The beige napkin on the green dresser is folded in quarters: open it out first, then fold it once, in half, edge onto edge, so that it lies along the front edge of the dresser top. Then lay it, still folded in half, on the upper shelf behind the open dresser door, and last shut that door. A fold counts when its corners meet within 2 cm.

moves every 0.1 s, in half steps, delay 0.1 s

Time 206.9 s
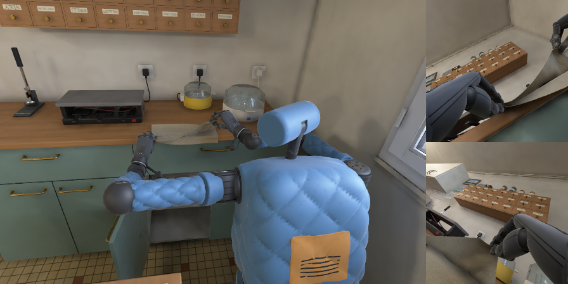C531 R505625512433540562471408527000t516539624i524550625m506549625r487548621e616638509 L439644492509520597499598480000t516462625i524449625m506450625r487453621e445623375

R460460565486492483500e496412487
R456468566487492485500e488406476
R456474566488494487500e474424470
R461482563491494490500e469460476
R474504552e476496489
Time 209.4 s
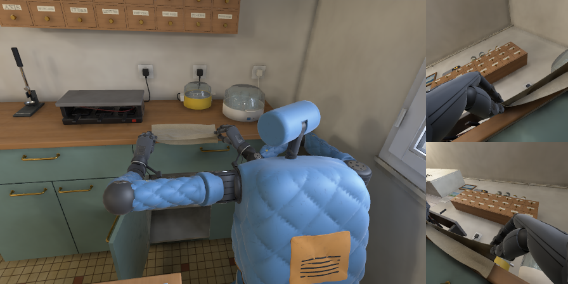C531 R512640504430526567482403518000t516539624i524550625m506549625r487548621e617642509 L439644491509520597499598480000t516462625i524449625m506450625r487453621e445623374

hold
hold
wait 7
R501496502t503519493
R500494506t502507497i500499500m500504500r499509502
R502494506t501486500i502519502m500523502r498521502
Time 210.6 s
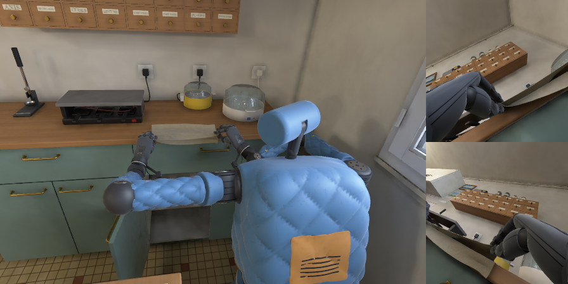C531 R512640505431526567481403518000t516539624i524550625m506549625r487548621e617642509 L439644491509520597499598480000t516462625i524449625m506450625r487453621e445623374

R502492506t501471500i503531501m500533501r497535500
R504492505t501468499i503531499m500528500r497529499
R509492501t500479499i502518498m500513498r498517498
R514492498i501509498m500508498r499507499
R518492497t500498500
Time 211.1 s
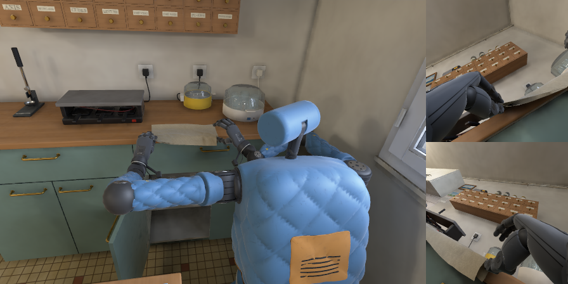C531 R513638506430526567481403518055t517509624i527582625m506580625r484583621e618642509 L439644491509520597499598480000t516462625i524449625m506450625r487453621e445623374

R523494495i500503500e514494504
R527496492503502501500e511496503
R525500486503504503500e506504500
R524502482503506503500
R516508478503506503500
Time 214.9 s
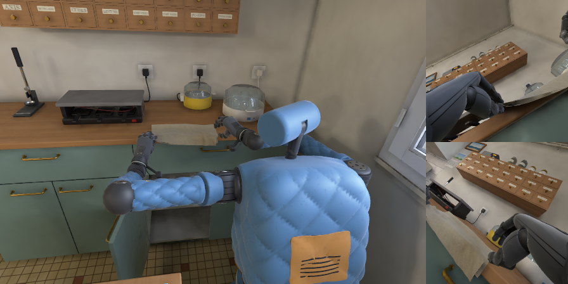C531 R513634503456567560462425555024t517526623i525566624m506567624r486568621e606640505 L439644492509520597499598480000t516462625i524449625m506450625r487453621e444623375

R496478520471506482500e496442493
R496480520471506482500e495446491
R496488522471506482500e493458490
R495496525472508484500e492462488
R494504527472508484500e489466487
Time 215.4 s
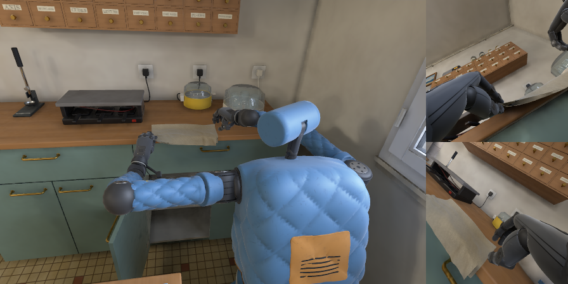C531 R512630509474587541454451574025t517526624i525567625m506567625r486568621e604625503 L439644491509520597499598480000t516462625i524449625m506450625r487453621e445623374

R492508528472508484500e489466485
R493512530472508484500e482472483
R494512527472508486500e479476481
R495516525473506487500e482480483
R496520522478504490500e481484485
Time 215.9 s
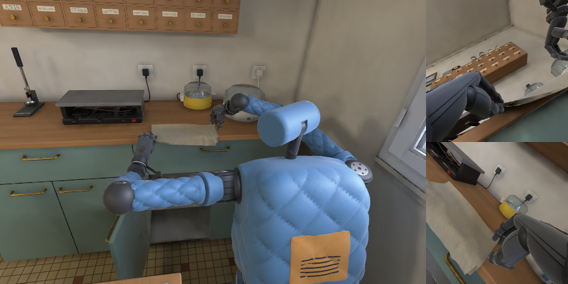C531 R510634516491598517455481587025t517526624i525567625m506567625r486568621e600616498 L439644491509520597499598480000t516462625i524449625m506450625r487453621e445623374

R498520515485502492500e486494490
R500514508492500496500e492502496
R503504501497500499500e493502498
Re497500499
R502498499
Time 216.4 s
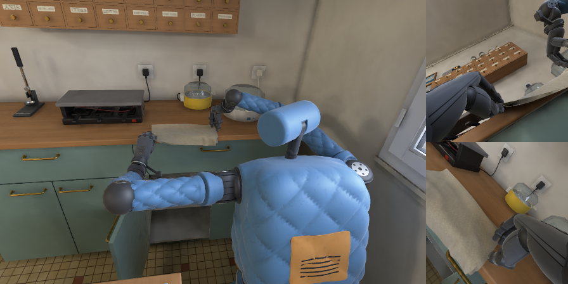C531 R510639519498600504456496590025t517526624i525567625m506567625r486568621e598614496 L439644491509520597499598480000t516462625i524449625m506450625r487453621e445623374

hold
hold
hold
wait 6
R501500497501500497500
R501504497504500492500e486494490
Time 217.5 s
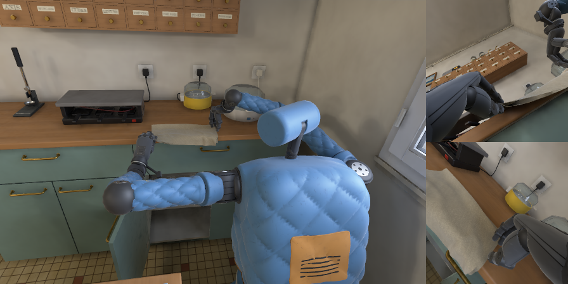C531 R510639520498600504456495590025t517526624i525567625m506567625r486568621e598613496 L439644491509520597499598480000t516462625i524449625m506450625r487453621e445623374

R501508497503502491500
R503506497504502492500e490488488
R504504499
Re499492496
R502500499
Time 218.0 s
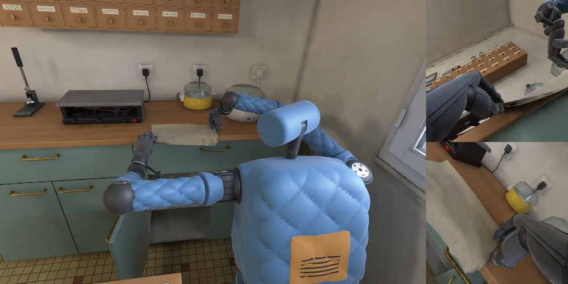C531 R510641520504600507457496590025t517526624i525567625m506567625r486568621e596611494 L439644491509520597499598480000t516462625i524449625m506450625r487453621e445623374

R501500497e501492496
R501502497e501492496
R504500499e499490496
R504500499e499496498
R503500497e499498496
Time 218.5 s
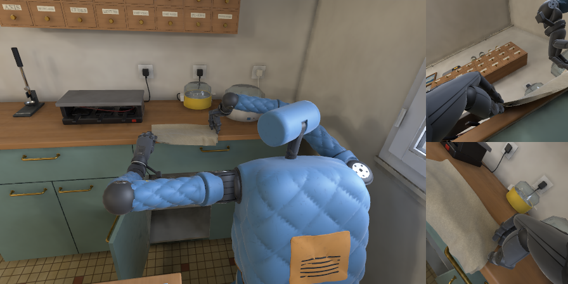C531 R510642520504600507457495590025t517526624i525567625m506567625r486568621e597608493 L439644491509520597499598480000t516462625i524449625m506450625r487453621e445623374

R503502497e497500499
Re498504501
R502498499
hold
hold
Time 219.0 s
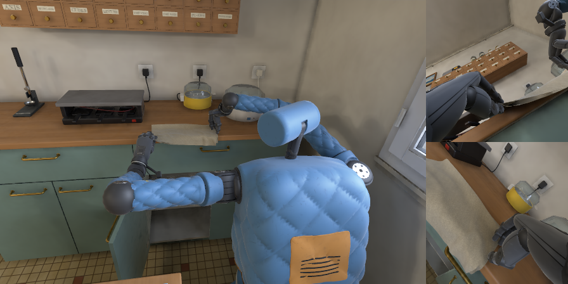C531 R510642520504600507457496590024t517526624i525567625m506567625r486568621e597607492 L439644491509520597499598480000t516462625i524449625m506450625r487453621e445623375

Rt499500500
hold
hold
R503500497
R504502499
R504504499
R502506499t500499500
hold
Rt500498500
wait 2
R502498499500500500500
hold
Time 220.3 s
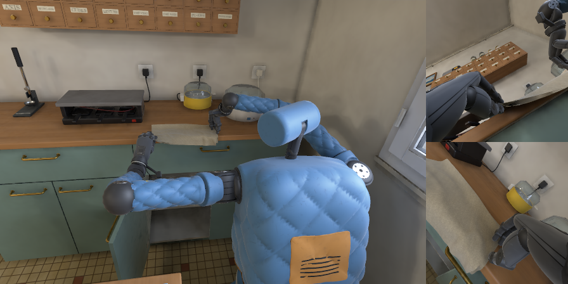C531 R510643520504600506457496590024t516526623i525567625m506567625r486568621e597607492 L439644491509520597499598480000t516462625i524449625m506450625r487453621e444623375

hold
R503498497
R503496497500500500500
hold
R502498499
Rt501500500
hold
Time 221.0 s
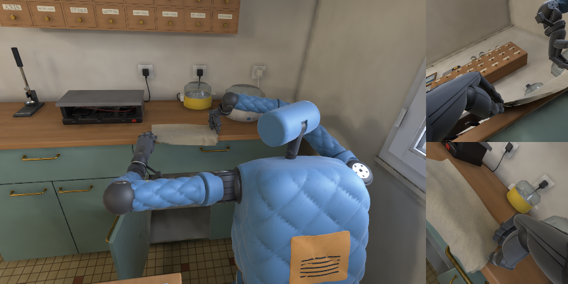C531 R509642520504600506457496590025t516525623i525567625m506567625r486568621e597607492 L439644491509520597499598480000t516462625i524449625m506450625r487453621e445623374

Rt500501500
Rt500496500i500505500m500505500r500504500
R503502497500500500500t500489500i501510500m500511500r499510500
R504506499499500498500t500486500i501511500m500511500r499510500
R504506499499502498500t500485500
R503506497500504500500t500486500
R503506497500506500500t500488500i500502500
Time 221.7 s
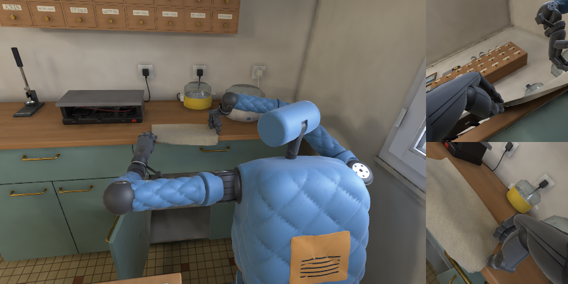C531 R510643520505600506457497590043t517518623i526578625m506578625r485578621e597607492 L439644491509520597499598480000t516462625i524449625m506450625r487453621e445623374

R504504499500506500500
R504504499500508500500t500491501
R503504501502508499500t500493501
R503506501502508499500t500495501i500502500
R503506501500510500500i500500499
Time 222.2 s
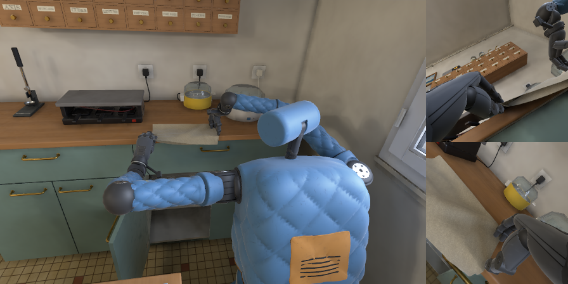C531 R510643521505600505464497593052t517510623i526579625m506579625r485579621e595607491 L439644491509520597499598480000t516462625i524449625m506450625r487453621e445623374

R503506501500510500500t501507500i500496500m500498500r500494500
R503506501502508499500t501515499i499492499m500496499
R502506499502508499500t502520498i499491499m500495499
R503506501502506499500t502519498
Rt502512499i500496500m500496500r500496500
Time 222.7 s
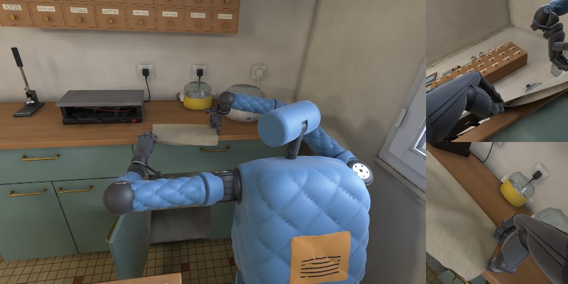C531 R510643521505600504471498596042t516516623i526573624m506575624r485573621e593607489 L440644491509520597498598480000t516462625i524449625m506450625r487453621e444623375

Rt501505500r500495500
Rt500501500m500497500r500495500
Rm500498500r500495500
Rt500499500
Ri500500501
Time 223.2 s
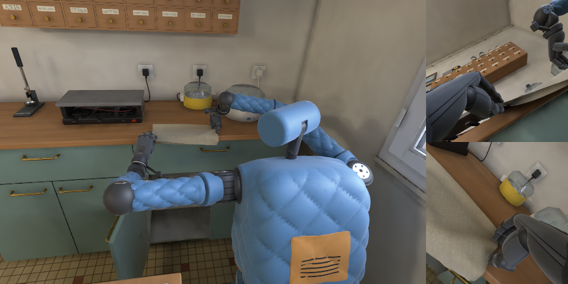C531 R510643522506600504472498596030t517524623i526569624m506571624r486567621e593607489 L439644491509520597499598480000t516462625i524449625m506450625r487453621e444623375

hold
Rt500499501
Rm500499501r500499500
hold
Rr500498500
Rt500500501i500499500m500498500
hold
Rr500499500
Rt500501500m500499500r500498500
Ri500499500m500498500
hold
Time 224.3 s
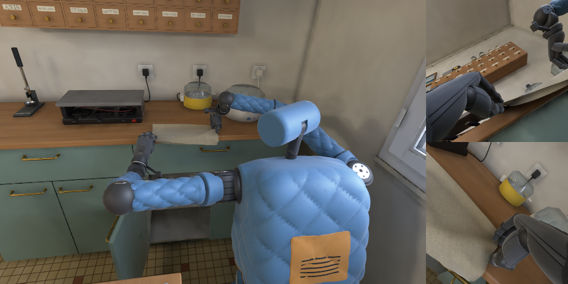C531 R510643522505600504473498596027t517524624i525568625m506568625r486562621e593607489 L439644491509520597499598480000t516462625i524449625m506450625r487453621e444623375

R504506499500500500500
R502506499497500499500i500499500r500499500
R502508499t500501500
R504508499497500499500
hold
Ri500499500
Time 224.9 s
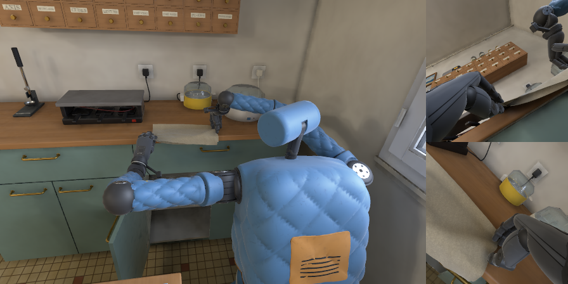C531 R510643522506600502473499596026t517524624i525566624m506566625r486561621e592608489 L439644491509520597499598480000t516462625i524449625m506450625r487453621e444623375

hold
hold
R503508497497500497500
R503508497495500497500
R503508497495500497500t500501500
Rm500499500
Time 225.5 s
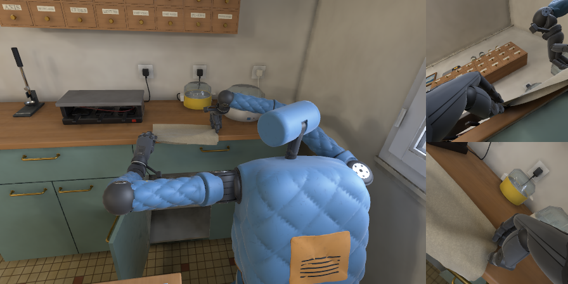C531 R510643522506600501473501596025t517524624i525566624m506566625r486561621e592608489 L439644491509520597499598480000t516462625i524449625m506450625r487453621e444623375

Rt500501500
Rr500499500
hold
Rt500501500
hold
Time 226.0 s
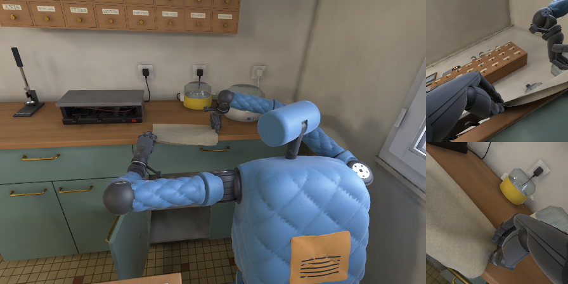C531 R510643522506600500473501596023t517525624i525566624m506565625r486560621e592608489 L439644491509520597499598480000t516462625i524449625m506450625r487453621e444623375

hold
hold
R503508495502500499500
R505506494506500500500t500492501i501508502m500509501r499510502
Rt500478501i502523502m500519502r498524502
R503506497t500472500i503531500m500531500r497531501
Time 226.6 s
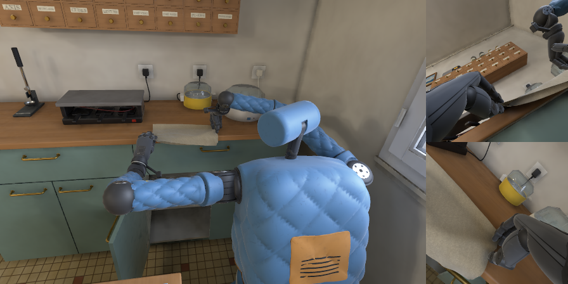C531 R510643522506600504473498596027t517525624i525568625m506569625r486564622e592608489 L439644491509520597499598480000t516462625i524449625m506450625r487453621e444623375

Rt500471499i503529499r497529498
Rt500476497i502523497m500516498
Rt501481497
R501504496t501486497
R502502499t500497499i500501499
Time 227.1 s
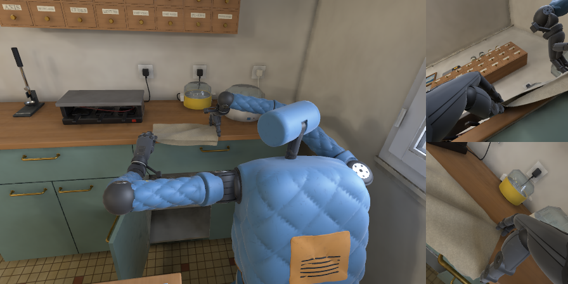C531 R510643522506600503473498596095t517489622i529604624m506598624r483598621e592608489 L439644491509520597499598480000t516462625i524449625m506450625r487453621e445623375

R501502502t500507501i500499500
R501502502t500509502i500497500
R501502502i500496501
R501502502i500496501m500502501
R501502502t500504501i500496501
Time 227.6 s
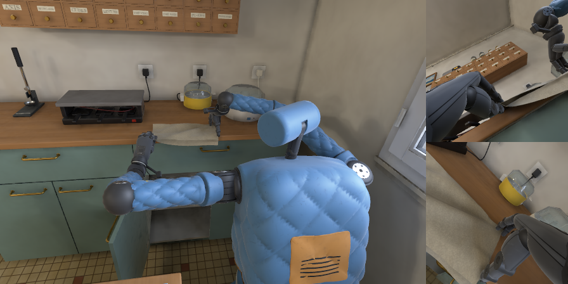C531 R510643523506600504473498596090t517493623i529601624m506597624r483598621e592608489 L439644491509520597499598480000t516462625i524449625m506450625r487453621e445623374

R503502501i500496501
R503504501m500502500
R501504504t500503501i500497501
Rm500502500
R503504501t500504501m500502500
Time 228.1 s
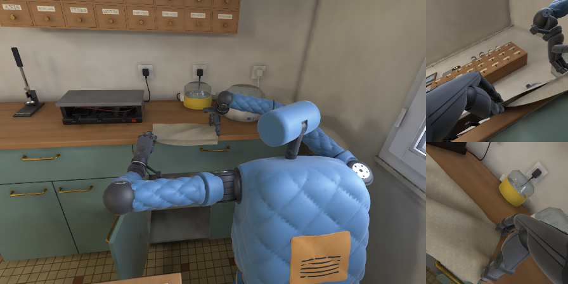C531 R509643524506600503473498596087t517494623i528597625m506599625r483598621e591608489 L439644491509520597499598480000t516462625i524449625m506450625r487453621e444623375

R503504503m500499500
R501504504500500500500m500500499r500499500
R501504504t500507501i500497500m500498500r500495500
Rt501512502i500495501m500497500
R501506502t501513502i500495501
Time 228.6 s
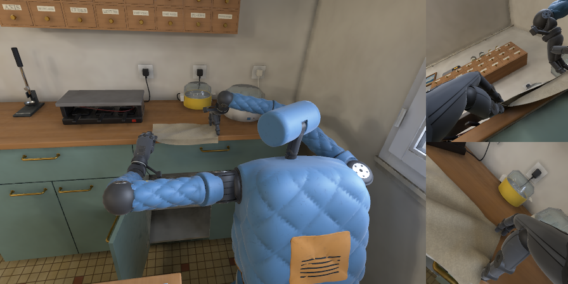C531 R509643525505600504473498596084t516496624i528595625m506598624r483595621e591609489 L439644491509520597499598480000t516462625i524449625m506450625r487453621e444623375

Rt501509501i500496500r500498500
R502506499t501504500i500499500
Rt501501500m500501500
Rm500501500r500498500
Rt501500500
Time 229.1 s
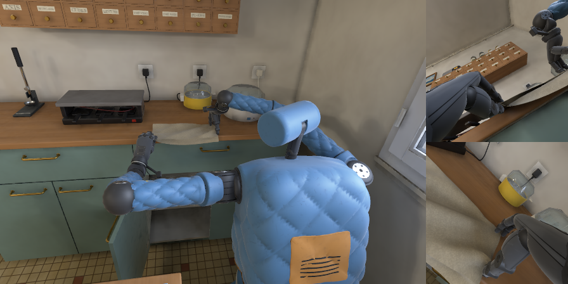C531 R509643525506600503473498596077t516500624i528593625m506596625r483592621e591609488 L439644491509520597499598480000t516462625i524449625m506450625r487453621e444623375

Rt501499500i500501500
hold
hold
Rt501499500
R503506497
Ri500501499
hold
hold
Rt500499500
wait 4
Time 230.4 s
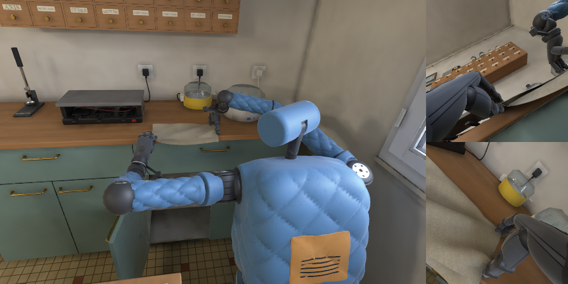C531 R509643525506600503473499596079t516499624i528594625m506597625r483591621e591609488 L439644491509520597499598480000t516462625i524449625m506450625r487453621e445623375

hold
hold
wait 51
R503506495t500498500i500502501m500501500r500501500
R504506492t500494499i500505500m500504500r499507500
R504506492t501492499i501507500m500506500r499510500
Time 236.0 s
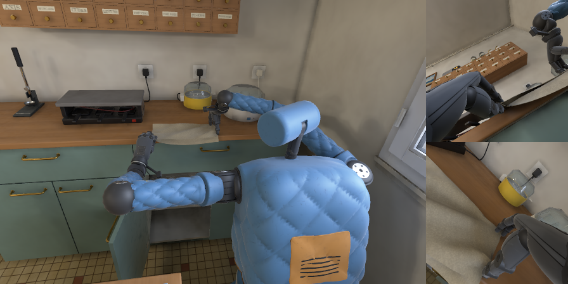C531 R509643525506600503473499596081t516499624i528596625m506597625r483591621e591609488 L439644491509520597499598480000t516462625i524449625m506450625r487453621e445623375

R504506492t501492499m500506500r499510500
Rt501494499i501506499r499507500
R503506495
R503506495
hold
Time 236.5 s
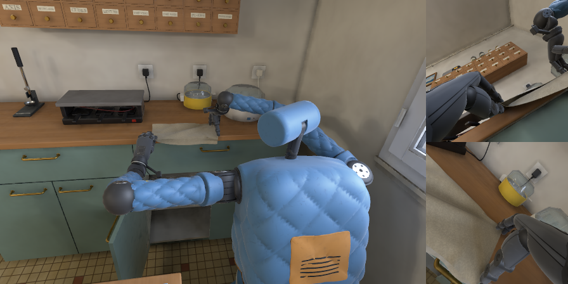C531 R509643524505600504473498596096t516490623i529604624m506604625r482603621e592609489 L439644491509520597499598480000t516462625i524449625m506450625r487453621e444623375

Rt501499500
R503504497m500499500
hold
Ri500499500
Rt501500500
hold
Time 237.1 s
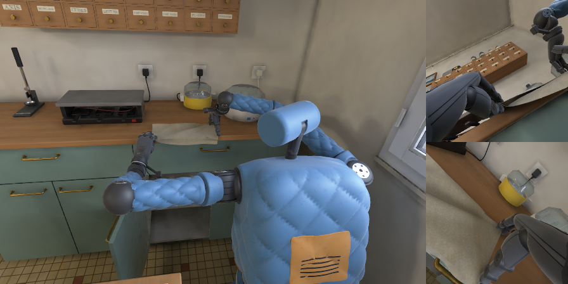C531 R509643524505600504473498596096t517489623i529604624m506604624r482603621e592609489 L439644491509520597499598480000t516462625i524449625m506450625r487453621e444623375

Ri500499500
Ri500498500
Rt501501500i500497501
Ri500495501
Ri499494502
Rt501502501i499493502
Ri499492502
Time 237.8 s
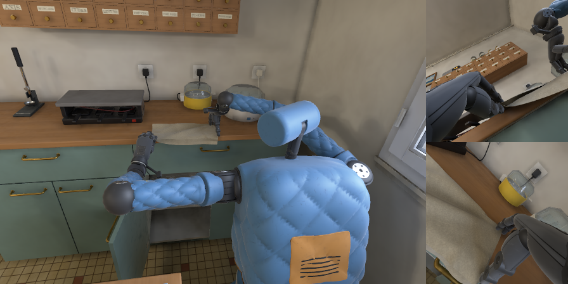C531 R509643524505600504473498596096t517489622i529602624m506604624r482603621e592609489 L439644491509520597499598480000t516462625i524449625m506450625r487453621e445623375

Rt501503500i499491502
Ri499491502
Ri499491502
Rt500502500i499491502
Rt500503501i499491502
Rt500503501
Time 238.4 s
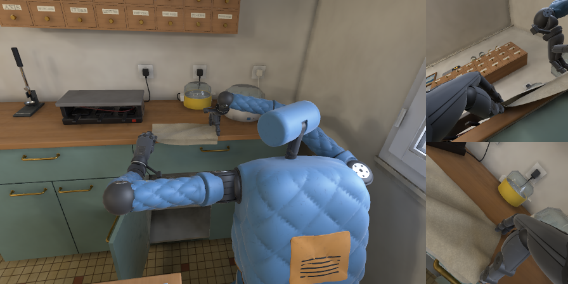C531 R509643524505600505473497596092t518491622i528597626m506603625r482603621e592608489 L439644491509520597499598480000t516462625i524449625m506450625r487453621e445623374

Rt500504501i499492501
hold
hold
Rt500502500
hold
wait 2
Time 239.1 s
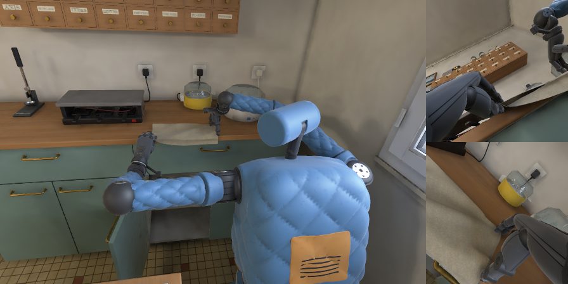C531 R509643524505600505473497596088t517494623i528594626m506603625r482603621e592608489 L439644491509520597499598480000t516462625i524449625m506450625r487453621e444623375

hold
hold
hold
hold
hold
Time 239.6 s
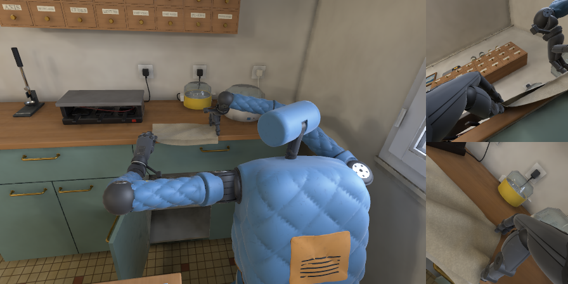C531 R509643524505600505473497596087t517494623i528594626m506603625r482603621e592608489 L439644491509520597499598480000t516462625i524449625m506450625r487453621e444623375

hold
hold
Ri499494501
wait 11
R503500495
R504494492497498497500
R506484479498496492500t500498501i500496501
R508476464498496488500t499496500e484480476
R510478445498496488500i501508499
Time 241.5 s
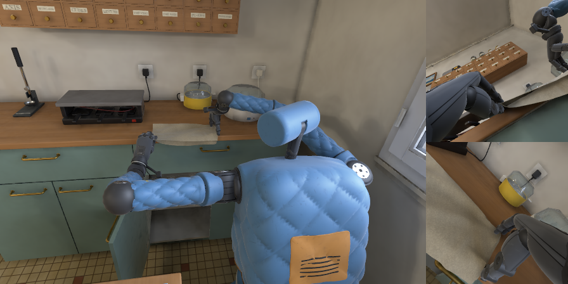C531 R510642523508600504472498596085t517494623i527589627m506603625r482603621e591608488 L439644492509520597499598480000t516462625i524449625m506450625r487453621e445623374

R514486431498496488500i501512498
R514500439500496492500t500499500i501512497e503482491
R511510455499498496500t500499500e506482492
R509512474e503492497
R505510490
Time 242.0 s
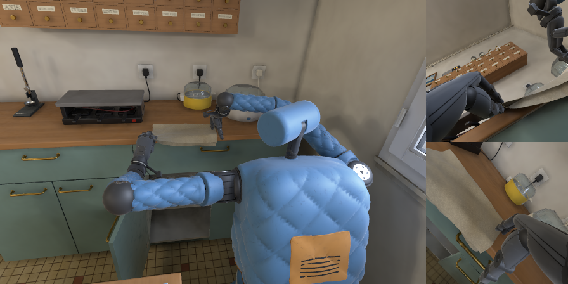C531 R512640508516599504469502595094t517490623i528599626m506603625r482603621e592601484 L439644491509520597498598480000t516462625i524449625m506450625r487453621e445623374

R501504497
R501500497
hold
Ri501506498
hold
R502496499i501507498
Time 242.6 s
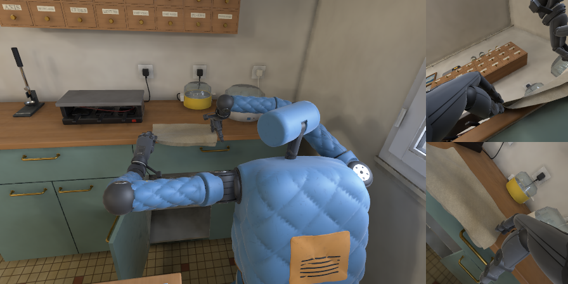C531 R513642507516599503469502595094t517490623i528599626m506603625r482603621e592601484 L439644491509520597499598480000t516462625i524449625m506450625r487453621e445623374

R503496501501500502500i501506498
Ri500503499
hold
R502500499i500499500
hold
